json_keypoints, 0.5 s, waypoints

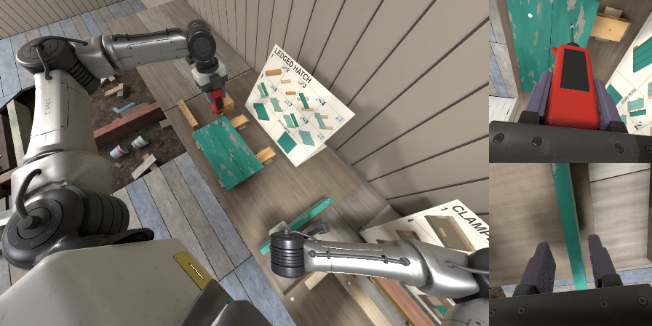R 280 -74 151, 29 -7 -96, -26 -96 0, 42. L 471 410 263, -4 -13 -99, 97 -26 0, 42. Base. Head 41 68. Camera 204 38 713, 29 25 -93, 66 -75 0
{"right": {"points": [245.1, -64.6, 265.6, 287.7, -43.8, 151.2, 271.3, -103.4, 150.9]}, "left": {"points": [475.4, 425.4, 382.0, 500.9, 401.6, 263.1, 441.2, 417.6, 263.1]}, "base": [0.0, 0.0, 0.000], "head": [0.719, 1.183]}

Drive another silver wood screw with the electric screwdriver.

{"right": {"points": [244.2, -65.6, 265.7, 286.6, -44.8, 151.2, 270.3, -104.5, 151.0]}, "left": {"points": [473.7, 424.1, 370.4, 494.4, 402.3, 251.4, 445.2, 415.7, 251.3]}}
